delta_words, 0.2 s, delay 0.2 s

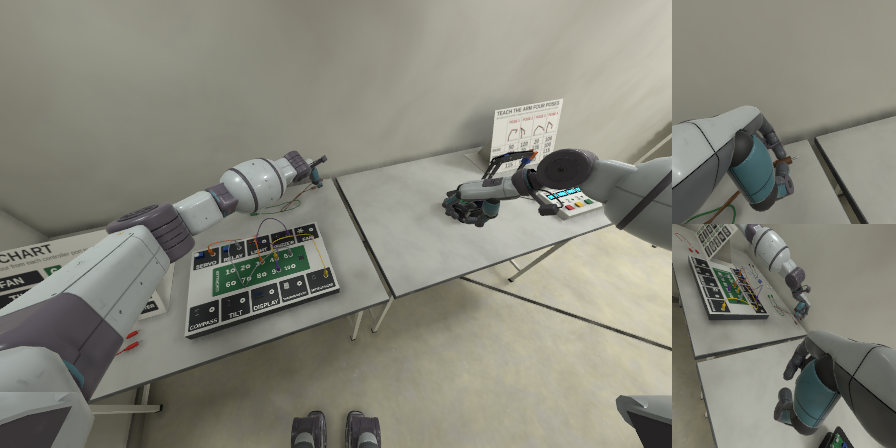R 371 510 429, 1 100 0, -82 0 58, 5, tips 24 40 133, 27 77 136, 9 54 93. L -77 667 787, 38 91 15, 35 1 -94, 0, tips 24 -42 133, 27 -69 135, 9 -55 78. Base. Head 0 51. Camera 740, 0 78 63, 100 0 0

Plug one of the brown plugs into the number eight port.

R left 4 near 2 tipaway 0i500500500m500500499 L left 23 up 46 near 55 tipnear 3 cw 15 tipleft 9t501492497i501507496m500500500 B500500500 E500499
